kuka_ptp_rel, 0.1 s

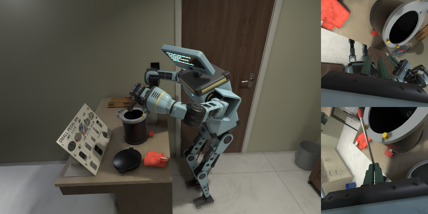R joints 111 42 -76 127 -90 61 -122, 404 -25 1103, 18 63 -75, 53 -71 -47, 5. L joints 131 38 -91 82 135 -94 56, 484 148 1186, -28 -45 -85, 17 -89 42, 19. Torso joints 453. Base. Camera 655 1130 1773, -22 -84 -50, -96 27 -5

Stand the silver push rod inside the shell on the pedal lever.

R: PTP_REL {A1 -0.81, A2 -4.06, A3 -1.23, A4 -0.60, A5 -4.49, A6 -0.80, A7 0.97}
R: GRIP(0.4)
